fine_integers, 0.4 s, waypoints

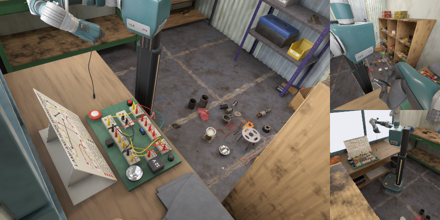R 337 -73 1162, -57 -21 -80, -35 94 1, 0, tips 18 35 106, 19 56 108, 7 45 63, -10 43 56, -22 42 51. Base. Camera 1112 546 1791, -64 -19 -74, -43 89 14
33691,-7326,116245,4491,-24605,1431,28,1816,3523,10569,1861,5573,10751,661,4530,6263,-992,4298,5572,-2156,4158,5084,0,0,0

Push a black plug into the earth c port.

33696,-7327,116251,4492,-24608,1430,38,1940,4290,10179,1985,4847,10407,661,4540,6269,-1005,4328,5550,-2085,4071,5152,-2,-3,-3
